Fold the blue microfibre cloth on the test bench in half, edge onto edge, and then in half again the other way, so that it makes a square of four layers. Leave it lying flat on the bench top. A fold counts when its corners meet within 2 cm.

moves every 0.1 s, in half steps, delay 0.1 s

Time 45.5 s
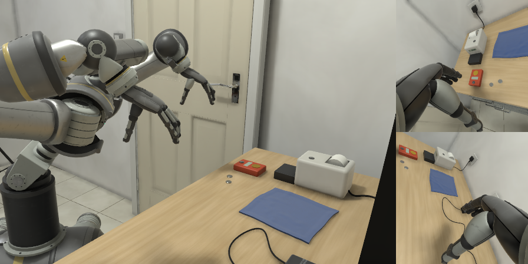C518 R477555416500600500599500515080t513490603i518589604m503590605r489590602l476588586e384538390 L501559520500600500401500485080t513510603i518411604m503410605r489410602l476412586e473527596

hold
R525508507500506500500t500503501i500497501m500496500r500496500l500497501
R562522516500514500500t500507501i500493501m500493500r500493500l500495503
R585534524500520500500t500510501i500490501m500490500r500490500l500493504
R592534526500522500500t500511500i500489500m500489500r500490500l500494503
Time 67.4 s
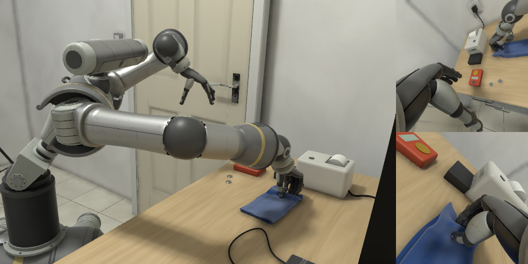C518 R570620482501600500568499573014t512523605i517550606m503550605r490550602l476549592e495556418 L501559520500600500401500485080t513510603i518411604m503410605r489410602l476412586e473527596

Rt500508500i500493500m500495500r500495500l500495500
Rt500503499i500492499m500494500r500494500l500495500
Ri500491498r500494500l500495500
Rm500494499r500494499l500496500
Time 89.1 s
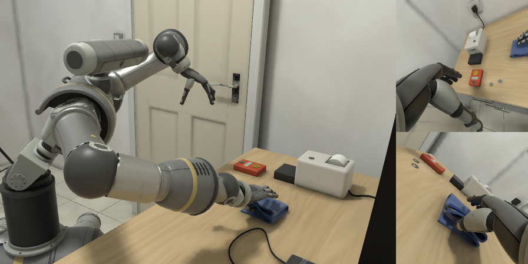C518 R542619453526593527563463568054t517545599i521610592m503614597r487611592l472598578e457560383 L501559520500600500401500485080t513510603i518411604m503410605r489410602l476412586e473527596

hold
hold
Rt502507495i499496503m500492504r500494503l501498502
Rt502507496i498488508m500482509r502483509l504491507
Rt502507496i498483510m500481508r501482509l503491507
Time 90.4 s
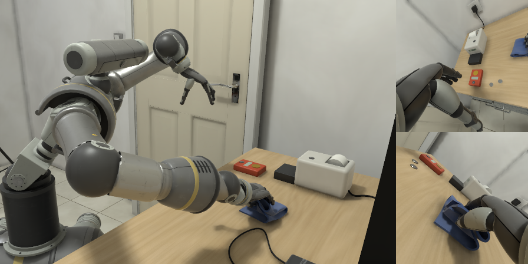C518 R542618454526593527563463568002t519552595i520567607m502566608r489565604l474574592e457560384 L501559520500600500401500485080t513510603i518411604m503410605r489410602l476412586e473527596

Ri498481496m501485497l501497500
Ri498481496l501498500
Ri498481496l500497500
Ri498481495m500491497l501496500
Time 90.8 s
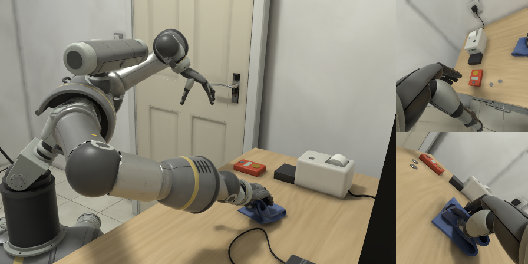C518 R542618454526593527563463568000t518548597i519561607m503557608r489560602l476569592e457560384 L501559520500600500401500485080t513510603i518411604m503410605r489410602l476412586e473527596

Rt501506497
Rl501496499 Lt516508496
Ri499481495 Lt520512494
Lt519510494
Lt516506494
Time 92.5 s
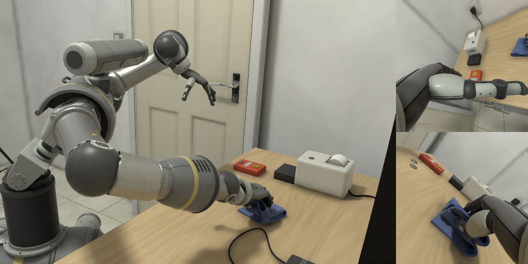C518 R542618454526593527564463567000t518548597i520561607m503556608r489560602l477564592e457560384 L502561519501600500401501489080t584509571i518411604m503410605r489410602l476412586e473528596

R495494497495504504500 L523556466497534490500t511496481
R492494496495506504500 L523556466498534492500t510494481
R492492496495506506500 L522556464496534493500t508493482e513542502
R495494497497506505500 L525558465495532491500t506492483
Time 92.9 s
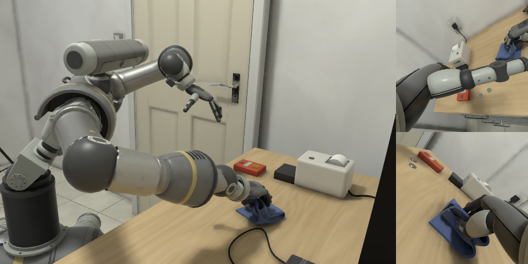C518 R540617453523595523568468566000t518548597i520561607m503556608r489560602l477564592e456558383 L507573511506600497401507514080t597503549i518411604m503410605r489410602l476412586e477537596

R495494497497506503500 L525556467497532490500t505492483
R494494495495504504500 L525556465498534492500
R494492495495504506500 L523556466496534493500
R495492497497506505500 L523556466495534491500e506546500
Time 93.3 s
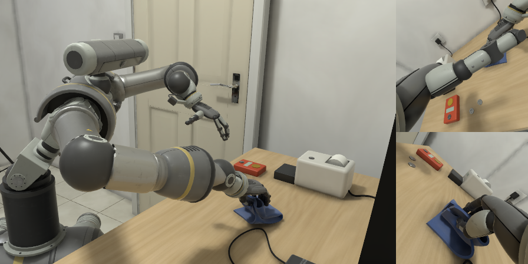C518 R539616452521596519571472564000t518547597i520561607m503556608r489560602l477564592e455557383 L513586503511599492409513539070t603493532i518411604m503410605r489410602l476412586e480548596

R495494497497506503500e495506497 L523556468497534490500e506542498
R495496497497504503500 L523556466497534490500e506542494
R497498499 L525558465495532491500e506544492
L527558466496530493500
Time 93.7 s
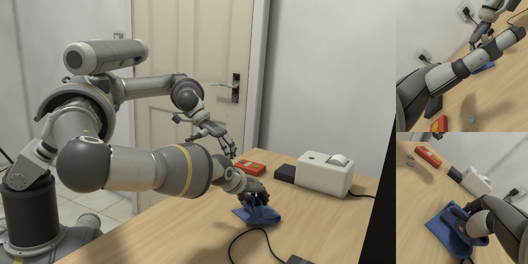C518 R538614451519597516575475562000t518547597i520560607m503556608r489560602l477564592e454557382 L518599495515598487423520561070t604493530i518411604m503410605r489410602l475412586e482557595

L527558464498524494500
L528558464499514496500
L530554468497506499500
L527546473
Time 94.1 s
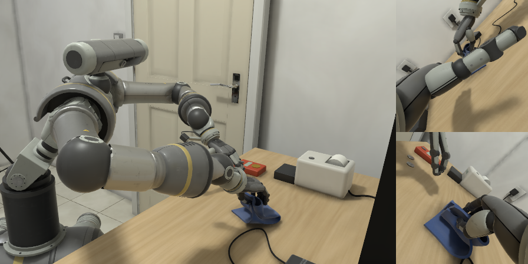C518 R538614451519597516575476562000t518547597i520560607m503556608r489560602l477564592e454557382 L524611487516597483434524571070t604494530i518411604m503410605r489410602l475412586e484567590

L520538477e510520472
L514528483
L508512493
L501502497
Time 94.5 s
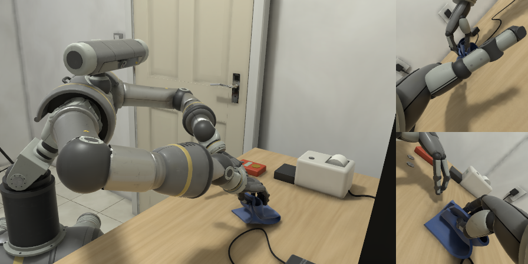C518 R538614451519597516575476562000t518547597i520560607m503556608r489560602l477564592e454557382 L529619483516597482434524571070t603494530i518411604m503410605r489410602l475412586e486572584

hold
hold
Lr500507500l501506503
Lr500517502l500512506
Lr499520502l498516506
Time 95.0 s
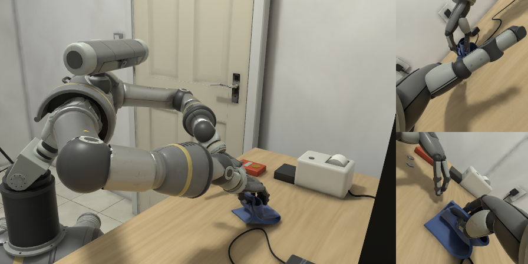C518 R538614451519597516575475562000t518547597i520560607m503556608r489560602l477564592e454557382 L529619483516597482434524571070t603494530i518411604m503410605r490411602l476413586e486572584

Lr498520500l499516505
Lr499519498l501516503
Lr500519497l502517502
Lr502518495l503516500
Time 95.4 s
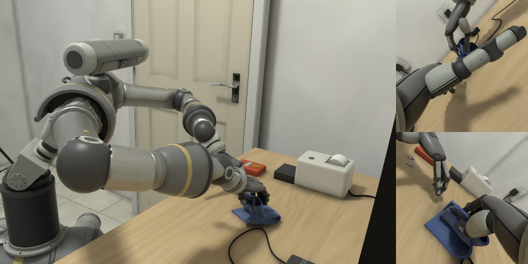C518 R538614451519597516575475562000t518547597i520560607m503556608r489560602l477564592e454557382 L528619483516597482434524571070t603494530i518411604m503410605r488436603l475432593e486572584

Lr502517493l504516499
Lr502516492l505515497
Lr502515490l505515496
Lr502513489l506514494
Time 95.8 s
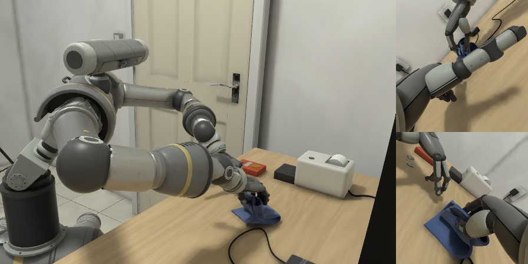C518 R538614451519597516575475562000t518547597i520560607m503556608r489560602l477564592e454557382 L528619483516597482434524571070t603494530i518411604m503410605r490458596l478452593e486572584

Lr502512488l506513493
L499500498502502499500r501511487l506510494
L491500484503510495500r501509487l507508494
L482500470506520492500r501507488l507505494
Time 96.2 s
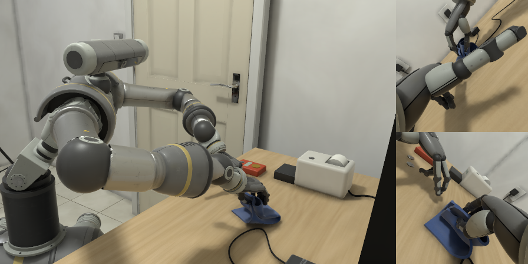C518 R538614451519597516575475562000t518547597i520560607m503556608r489560602l477564592e454557382 L528619483516597482435524572070t603494530i518411604m503410605r492474582l478468587e486572583

L477502465508524491500r501503490l506500497
L479502465508522491500r500501492l505499498
L487506466504516492500r500499494l504499497
L497510470503510495500r500499494
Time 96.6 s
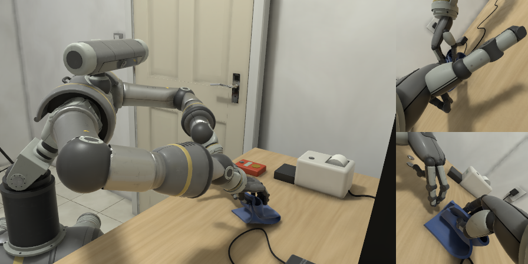C518 R538614451519597516574475562000t518547597i520560607m503556608r489560602l477564592e454557382 L524619476520597484449524582070t603494530i518411604m503410605r493480568l484475580e488570579

L501512477501506497500r500498495l503498498
L505510484r500498495l503499497
L504506492r500498495l503499497
Lr499497495l503499496
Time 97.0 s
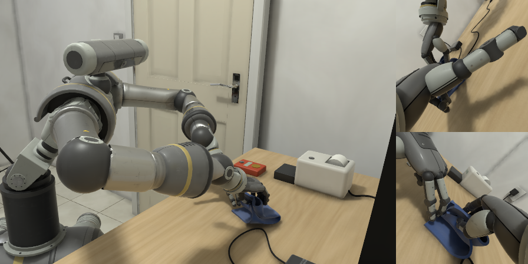C518 R538614451519597516575476562000t518547597i520560607m503556608r489560602l477564592e454557382 L524621470522596484454524585070t603494530i518411604m503410605r493478561l485476576e489571574

Lr499497496l503499496
Lr499497496l503499496
L500502500r500497496l503500496
L502508499r500497496l502500496
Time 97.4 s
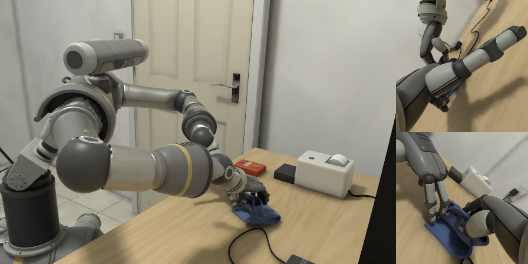C518 R538614451519597516575475562000t518547597i520560607m503556608r489560602l477564592e454557382 L524621470522596484454524585070t603494530i518411604m503410605r492474555l487477571e489571573

L502512499r500496496l502499496
L502514499r499496497l501499496
L500514500l501499496e501502496
Ll500500495
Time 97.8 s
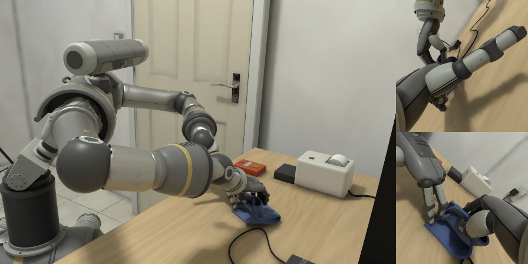C518 R538614451519597516575475562000t518547597i520560607m503556608r489560602l477564592e454557382 L525624470522596484453524585071t603494530i518411604m503410605r492469550l487477566e489573573

Ll500500495
L500504500l500500495
L500504500l500499495
R500500500498502501500 Ll500499495
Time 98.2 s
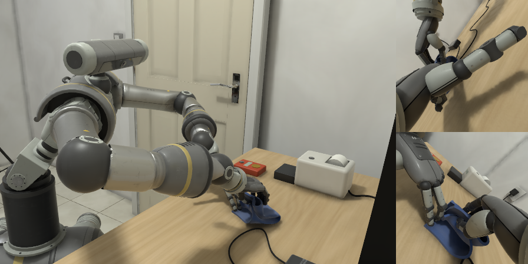C518 R538614451519597516575475562000t518547597i520560607m503556608r489560602l477564592e454557382 L525624470522596484454525585071t603494530i517410604m503410605r492468549l486477560e489573573

R500496500495504506500 Ll500499495
R501490502492506509500 Ll500498496
R501488502492508509500 Ll500498496
R501488502493508511500 Ll500498496
